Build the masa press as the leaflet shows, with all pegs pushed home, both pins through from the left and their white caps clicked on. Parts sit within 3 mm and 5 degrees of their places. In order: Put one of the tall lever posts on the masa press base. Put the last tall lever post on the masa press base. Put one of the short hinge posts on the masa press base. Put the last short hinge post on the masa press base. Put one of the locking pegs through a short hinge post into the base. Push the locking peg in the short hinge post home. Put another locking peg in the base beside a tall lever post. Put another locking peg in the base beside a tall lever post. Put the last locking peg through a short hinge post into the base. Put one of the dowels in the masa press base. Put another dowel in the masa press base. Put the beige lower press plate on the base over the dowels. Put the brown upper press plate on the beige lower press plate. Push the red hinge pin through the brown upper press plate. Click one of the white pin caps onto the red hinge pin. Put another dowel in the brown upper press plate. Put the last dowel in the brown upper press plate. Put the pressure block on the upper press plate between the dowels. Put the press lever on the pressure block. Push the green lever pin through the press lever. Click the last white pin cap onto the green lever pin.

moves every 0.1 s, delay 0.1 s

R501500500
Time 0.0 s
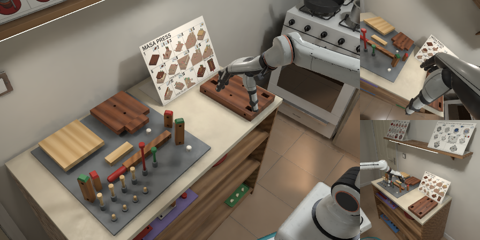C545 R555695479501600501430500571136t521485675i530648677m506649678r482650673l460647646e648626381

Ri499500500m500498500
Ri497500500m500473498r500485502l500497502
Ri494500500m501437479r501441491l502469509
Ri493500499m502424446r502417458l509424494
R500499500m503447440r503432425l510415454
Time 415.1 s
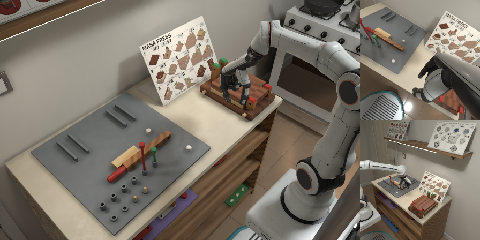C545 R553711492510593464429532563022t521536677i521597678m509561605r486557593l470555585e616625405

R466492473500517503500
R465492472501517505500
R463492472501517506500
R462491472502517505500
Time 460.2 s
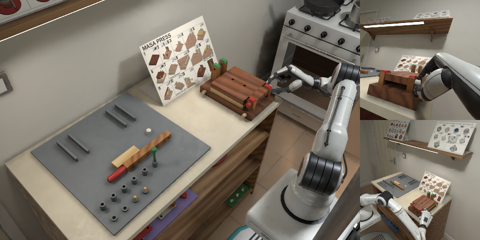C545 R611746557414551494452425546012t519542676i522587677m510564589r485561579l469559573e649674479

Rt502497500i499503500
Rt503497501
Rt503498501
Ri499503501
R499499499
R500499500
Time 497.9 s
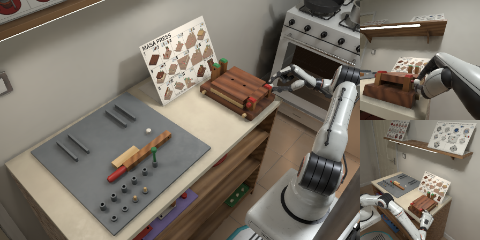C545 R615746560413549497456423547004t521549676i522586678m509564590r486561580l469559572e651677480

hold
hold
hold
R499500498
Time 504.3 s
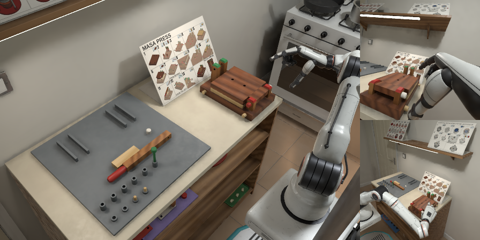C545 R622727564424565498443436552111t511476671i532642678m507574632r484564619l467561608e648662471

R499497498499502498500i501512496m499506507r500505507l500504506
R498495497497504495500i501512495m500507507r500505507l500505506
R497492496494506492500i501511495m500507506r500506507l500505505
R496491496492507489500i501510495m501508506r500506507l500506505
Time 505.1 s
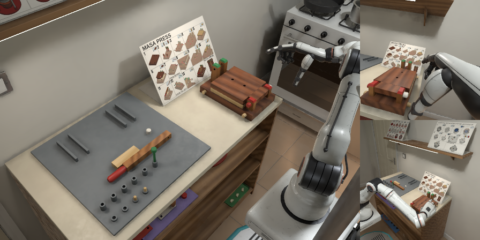C545 R621723561441580496442460571136t511475671i535673665m507592649r484579637l466575623e639645458

R495488496491509485500i501510493m500509505r499508505l499507504
R495488497491509485500i501510493m500510504r499508505l499507504
R495489496492509485500i501508493m500510504r500509505l499507504
R495489496492509486500i501507494m500510504r500509505l499508504
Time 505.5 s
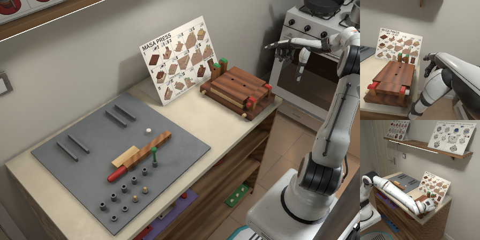C545 R620719560457590490446484583136t511476671i536686655m507605655r482590645l465584629e631637450

R495488496491509486500i501507494m500510503r500509504l499508503
R495489496491509486500i501508492m500511503r499510504l499508503
R493491495492510486500i500506494m500511502r499510503l499508503
R491493494493512487500i500506494m500511502r499510503l499508502
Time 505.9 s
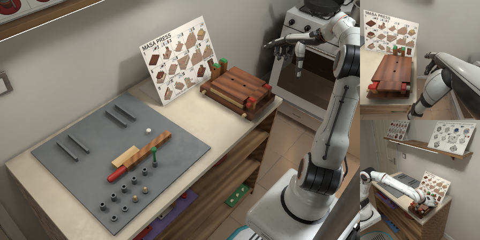C545 R619715558474595482458506591136t511476671i537695647m507619660r482602651l464594633e625634444

R489495492496513490500i501507492m500511502r500510503l499509502
R488497490498515492500i501505494m500511501r500510502l498509502
R486500487499517492500m500512501r500511502l498509501
R485501487499517492500m500512500r499511501l498509501
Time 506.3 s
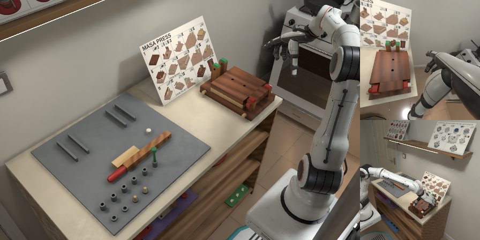C545 R615714555484597480481517597136t511475671i538703638m507634662r482616654l462606636e619629435

R484501487499516493500m500512500r499511501l498509500
R484502488499517493500m500512499r499511501l498509500
R484502488499517492500m500511499r499511500l498509500
R483501487499517492500m500508500r499511500l498509499
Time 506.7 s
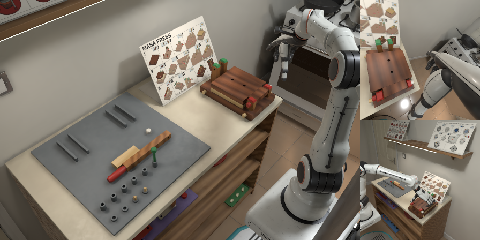C545 R608715550489598482509519598136t511475671i538703638m507650662r480631656l459618637e615627426

R483502488499517493500m500506501r499511499l498509499
R483504488500517493500m500505501r499512499l498509498
R483507489501517494500m499505501r500511498l498509498
R482508489502517494500m499505501r500508499l499507499
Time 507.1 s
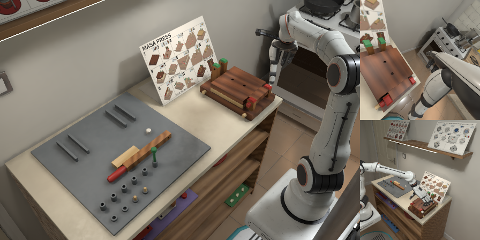C545 R601716545495599485536516592136t511475671i538703638m507658663r479646655l456630635e613626422

R481510489503517494500m500504501r500506500l499505500
R480511490503517494500m500504501l500504500
R482512490503516495500m500504501r500504501l500504500
R483511490503515495500m500504500r500504501l500504500
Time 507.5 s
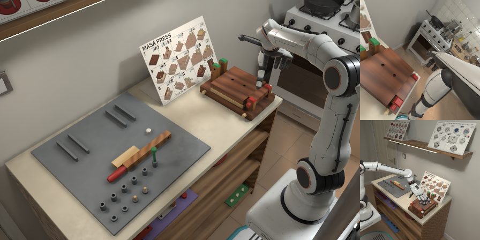C545 R593720541500600492560507580136t511475671i538703638m506664664r479653654l455637634e610627422

R488508492502511496500m500505500r500504501l499503500
R491506495500508497500m500505500r499504500l499503500
R496503497499504499500m500504500r499504500l499503500
R499501499m500504500r499504500l499503500
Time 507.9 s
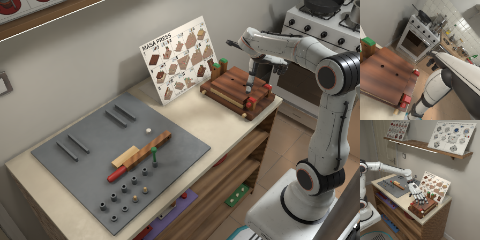C545 R589723539504600495572500569136t511475671i538703638m506671664r479659655l454641635e607627425

Rm500504500r500504500l499503500
Rm500504500r500504500l499503500
Rm500504500r500504500l500503500
Rm500504500r500504500l500503500
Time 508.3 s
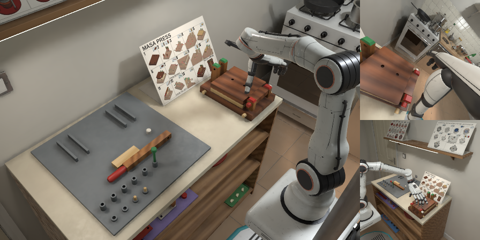C545 R588724539504600495572501569136t511475671i538703638m506677664r478666655l453647635e607627426

Rm500504500r500504500l500503500
R501500499m500504500r500504500l499503499
Rm500504499r500504500l499504499
Rm500505499r500504500
Rm500504499r500504499l499503500
Rm500504499r499504499l499503499
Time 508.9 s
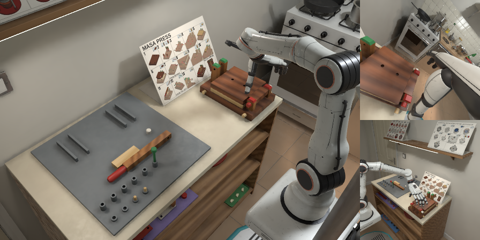C545 R589724539504600495572501569136t511475671i538703638m506685663r478673655l452652633e607627426

Rm500504499r499504499l499503499
R500502499m500504499r500504499l499503499
R499505499500499501500m500504499r500504499l500503499
R499509499499498501500m500504499r500504499l500503499
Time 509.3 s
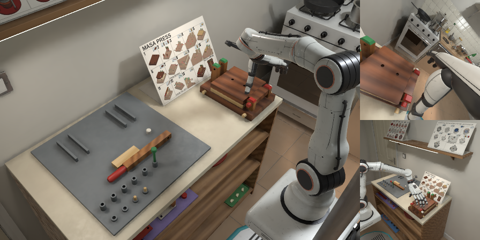C545 R588725539504600494571501570136t511475671i538703638m506691662r477679654l451657632e607627426

R500510499499498501500m500504499r500504499l500503499
R500512499499498501500m500504499r500504499l499503499
R499512498500498501500m500504498r500504499l499503499
R499512498500498501500m500504498r499504498l499503499
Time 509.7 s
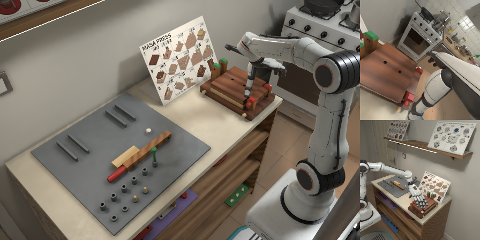C545 R588730538503600493569503572136t511475671i538703638m506696660r477685652l450661631e606628427

R499511498499498501500m500504498r499504498l499503498
R500511499499498501500m500504498r499504498l499503498
R500509499m500504498r500503499l499503498
R501506498500499501500m500504498r500503498
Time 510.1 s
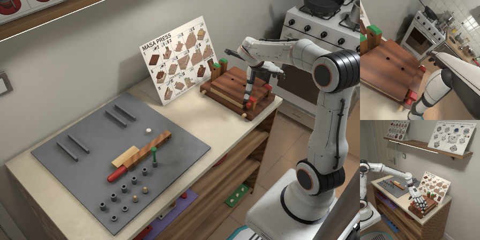C545 R587735538502600492567505574136t511475671i538703638m506702657r476690650l449665628e606628428

R501503498m500503498r500504498l499502499
R501501499m500504498l499502499
Rm500503498r500503499l499503498
Rm500503498r500503498l499503498
Rm500504497r500504497l499503498
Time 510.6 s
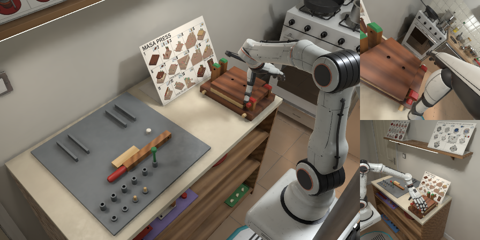C545 R588736538501600492567506574136t511475671i538703638m506708654r476696646l447670625e606628428

R500500499r500504497l499503498
R500502499m500503498r500503498l499503497
R501505500r499503498l499504496
R501508500m500501499r499503498
R501510499r499503497
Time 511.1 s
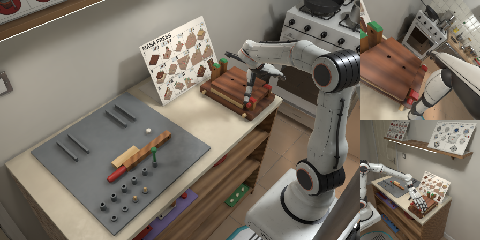C545 R588738538501600492567506574136t511475671i538703638m506712651r475701643l446675621e606628429

R500510499r500504496
R500510499500500500500
R500511500
R501510500
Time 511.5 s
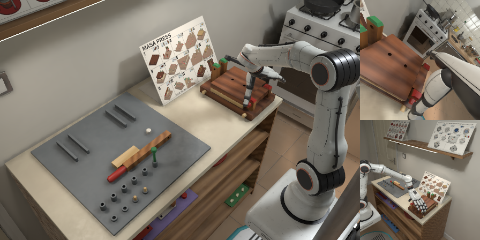C545 R588743538501600491567506574136t511475671i538703638m506712650r475705639l445676620e605629431

R502509501
R502506501
R503502502
hold
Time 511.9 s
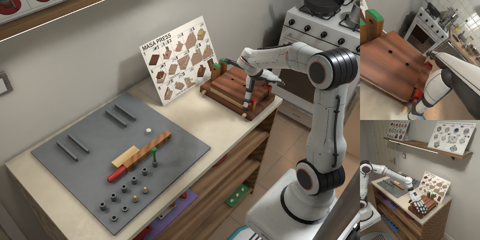C545 R588746538501600491567506574136t511475671i538703638m506712650r475705639l445676620e604629433

hold
R500500500
hold
hold
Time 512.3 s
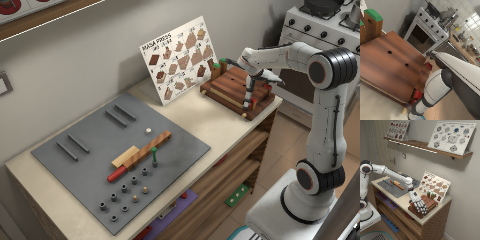C545 R588746539501600491567506574136t511475671i538703638m506712650r475705639l445676620e604629433

R501499499
R502499499
R502500500
R502500501
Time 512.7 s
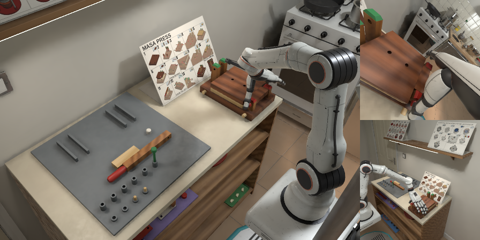C545 R589746539501600491567506574136t511475671i538703638m506712650r475705639l445676620e605629433

R502499501
R502499501
hold
hold
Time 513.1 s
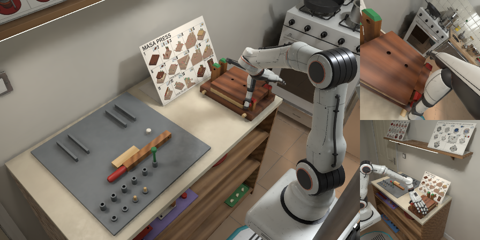C545 R589746540501600491567506574136t511475671i538703638m506712650r475705639l445676620e605630433

hold
R501499500
hold
R502499501
hold
R501500500t499501500
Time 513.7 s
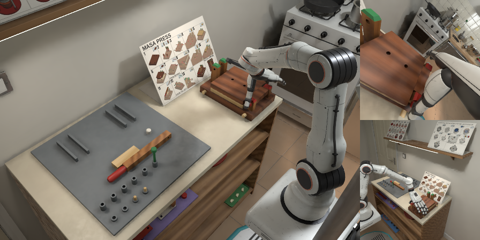C545 R590746540501600491567506574136t511475671i538703638m506712650r475705639l445676620e605630434

R501500500t495502500
Rt494502499
Rt496502500
hold
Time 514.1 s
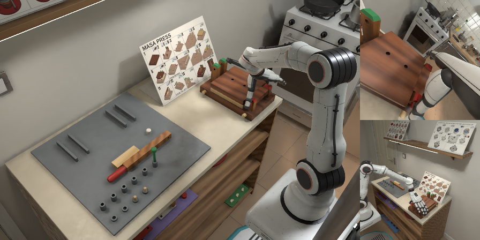C545 R590746540501600491567506574136t506475669i538703638m506712650r475705639l445676620e605630434

Rt503499500
Rt502500500
hold
R500499499500501500500t502500500
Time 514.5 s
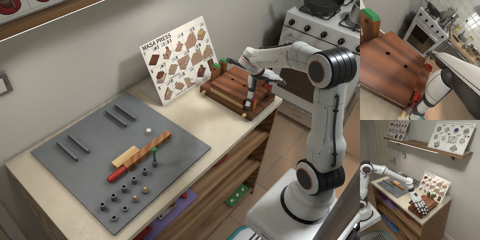C545 R590746540501600491567506574136t508474669i538703638m506712650r475705639l445676620e605630434

Rt502499500
Rt502498500
R500500500500501500500t502500501
Rt500502501
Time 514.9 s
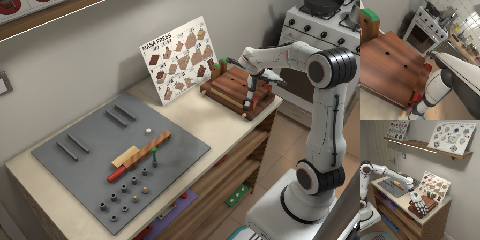C545 R590746540501600491568506574136t510473669i538703638m506712650r475705639l445676620e604630434

Rt500503501
Rt499503501
Rt498502501
Rt499500500
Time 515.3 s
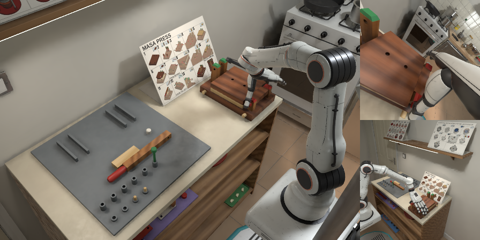C545 R590747540501600491568506573136t510475670i538703638m506712650r475705639l445676620e604630434

Rt496500499
Rt495502499
Rt498502500m500490509
Rt503500501m499489510
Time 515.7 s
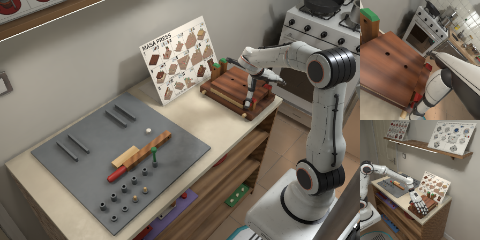C545 R590747540501600491568506573136t505475669i538703638m506712651r475705639l445676620e604630434

Rt505497500m499488510
Rt502496499m500488509
Rt497500499m500488509
Rt499503501m500487508
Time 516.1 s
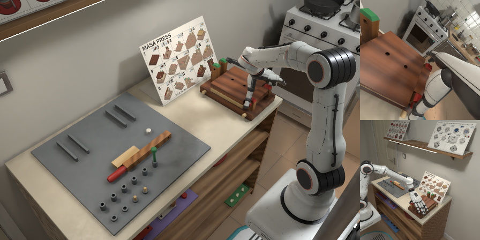C545 R590747540501600491568506573136t509472669i538703638m505695665r475705639l445676620e604630434

Rt502504502m500490505
Rt502503502m500491504
Rt500503502m501488506
Rt498504501m501487506
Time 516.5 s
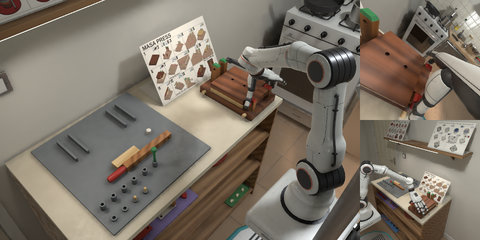C545 R590746540501600491568506573136t508473669i538703638m505685670r475705639l445676620e604630434

Rt496507502m501487506
Rt497511503m501487506
Rt502510504m501486506
Rt502511504
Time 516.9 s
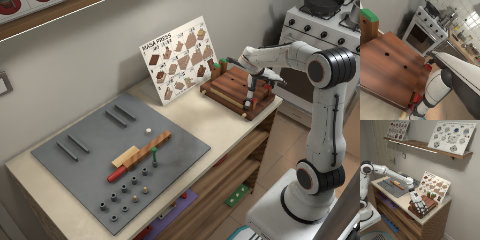C545 R590746541501600491568506573136t506473669i538703638m506683671r475705639l445676620e604630434

Rt504509504
Rt503508504
R499500499500501500500t504506503
Rt502504502
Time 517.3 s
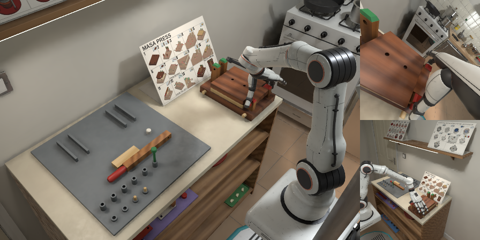C545 R590746541501600491568506573136t508473669i538703638m506681672r475705639l445676620e604630434

Rt501503502
Rt502501501
Rt501501501
Rt499503501
Rt499503501
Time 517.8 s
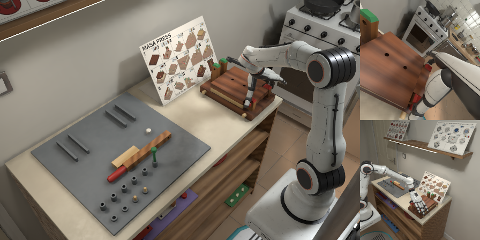C545 R590746541501600491568506573136t508472668i538703638m506679672r475705639l445676620e604630434

Rt499504502
Rt501505502
Rt500506502
Rt490510502m501509496
Rt494509502m501513493
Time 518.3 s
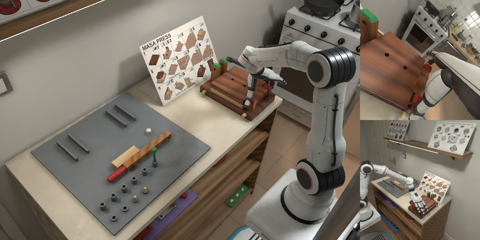C545 R590746541501600491568506573136t507473669i538703638m506681672r475705639l445676620e604630434

Rt495507502m501513493
Rt498504501m501512492
Rt500498499m500512491
Rt499495497m499511492
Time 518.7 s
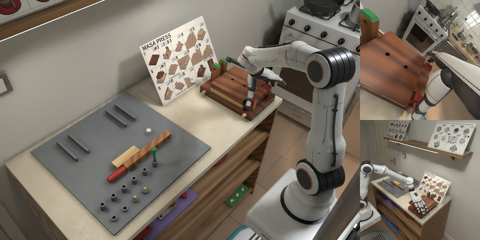C545 R590746540501600491569506572136t501477669i538703638m507700661r475705639l445676620e604630434

Rt499492496
Rt501494498m500504497
Rt502500501m500506495
Rt501505503
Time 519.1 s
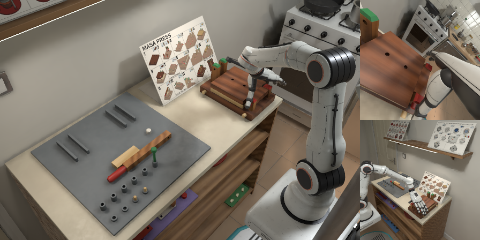C545 R590746540501600491569506572136t502471666i538703638m507708654r475705639l445676620e604630435

Rt501506503
Rm499501499
hold
Rt497501500
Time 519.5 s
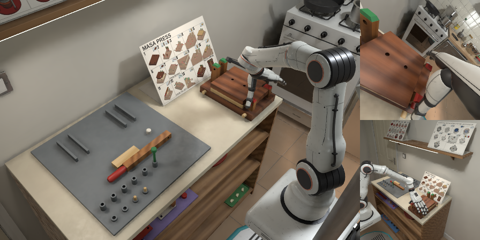C545 R590746540501600491569506573136t502476669i538703638m506712651r475705639l445676620e604630434

R499499497t497500499
R497498496t497498498
R498495496t498501500
R499491498t502501501
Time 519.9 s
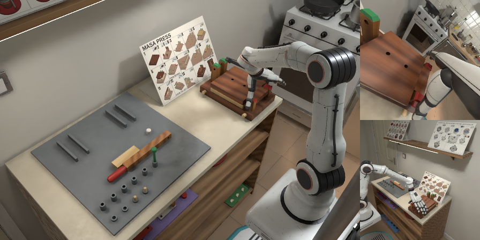C545 R589746539501600491569506572136t499475668i538703638m506712651r475705639l445676620e604630433

R500483498t503502502
R500477498500499501500t504501501
R501474499501498501500m500500499
R503476499503496502500
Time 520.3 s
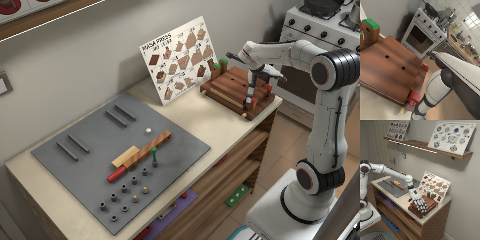C545 R589737539500600492567506574136t503477669i538703638m506712651r475705639l445676620e606628429

R506480499505492504500
R509485499506489506500
R511486500507488506500
R511486500507488506500t500499500
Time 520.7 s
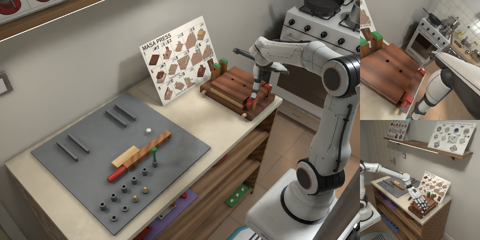C545 R592730539493600500555504583136t503477669i538703638m506712650r475705639l445676620e612626418

R510486500507488507500
R510486500508489507500
R510487499508490506500t500500501
R510489499506491505500
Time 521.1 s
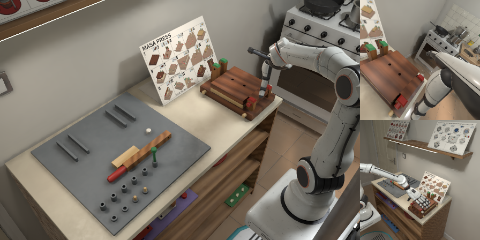C545 R595724540484598508539499592136t503476669i538703638m506712650r475705639l445676620e615625408

R508491500505493504500
R506493501504496503500
R503496500
hold
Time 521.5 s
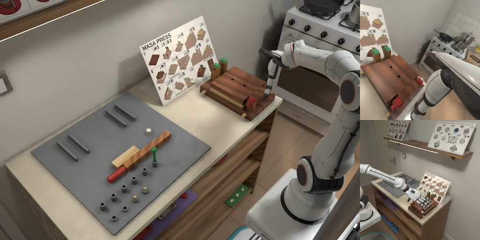C545 R598721540479597512532496595136t503477670i538703638m506712650r475705639l445676620e615625404

R500500500500500500500
hold
hold
Rt516509506i491478521m499450527r502453529l508460526
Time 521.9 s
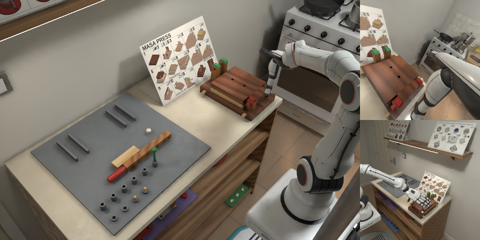C545 R598721540479597512532496595136t503477670i538703638m506712650r475705639l445676620e615625404

Rt515508505i485446538m500380514r507383520l520402516
Rt515505504i487451533m503362456r510362463l522388465
Rt506501501i493471515m504411429r508410425l514430439
Ri498491503l504481454
